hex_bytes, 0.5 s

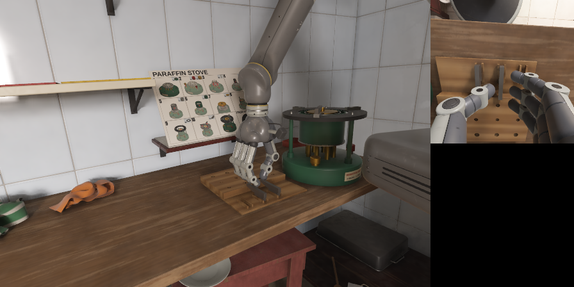R 106 274 656, -3 100 -2, -88 -4 -48, 26, tips 0 -26 176, 30 24 178, 0 23 178, -30 23 178. Base. Camera 355, -2 25 97, 100 6 0

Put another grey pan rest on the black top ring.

8007FE85F800800800D47800800800800800800800800800800800800800800800
